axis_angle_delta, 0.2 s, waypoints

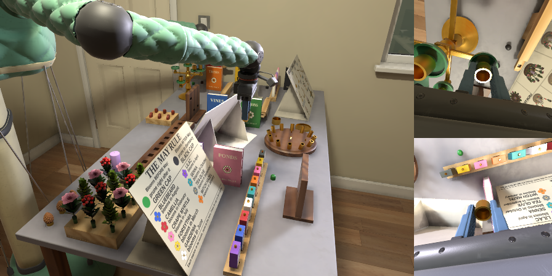R 748 -572 297, 0 0 -100, -65 -76 0, 27. L 963 349 212, 0 0 -100, 78 -62 0, 26. Base. Camera 208 -1458 750, 36 81 -47, 92 -40 0

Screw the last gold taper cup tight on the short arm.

right position: 0.0 0.0 0.0; rotation: -0.89 -0.40 -0.22 0.1; gripper: 1.7
left position: 0.1 0.0 0.1; rotation: 0.00 -0.01 -1.00 28.1; gripper: 1.7
base: 0.0 0.0 0.0
